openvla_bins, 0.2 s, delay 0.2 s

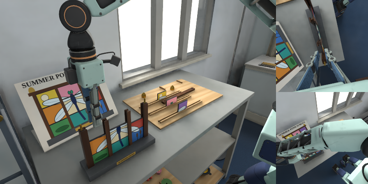R -131 77 520, 3 89 46, 61 35 -72, 22. Base. Camera 504, -3 -89 -46

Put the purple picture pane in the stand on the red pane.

159 113 151 128 129 128 41 128 128 128
